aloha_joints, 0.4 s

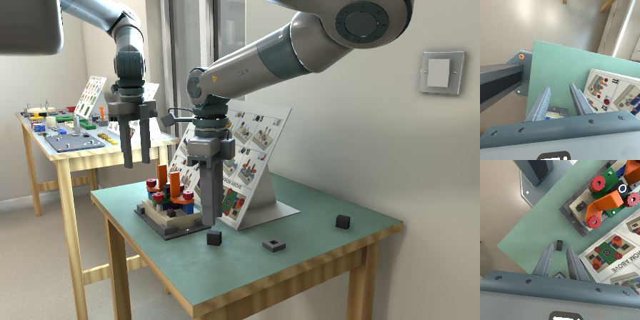R joints 69 40 -117 131 -131 73 -29, 354 -182 64, 0 0 -100, 77 64 0, 34. L joints 78 39 -126 138 -131 70 -140, 331 190 100, 0 0 -100, 94 34 0, 50. Torso joints 918. Base. Camera -1 -801 367, 55 80 -25, 83 -57 0
[1.366, 0.687, -2.207, 2.414, -2.288, 1.224, -2.450, 0.39, 1.206, 0.704, -2.048, 2.282, -2.278, 1.266, -0.498, 0.26, 0.918, 0.000, 0.000, 0.000]

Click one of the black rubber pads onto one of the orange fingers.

[1.367, 0.686, -2.207, 2.414, -2.288, 1.224, -2.450, 0.39, 1.189, 0.706, -2.061, 2.262, -2.307, 1.253, -0.512, 0.26, 0.918, 0.000, 0.000, 0.000]
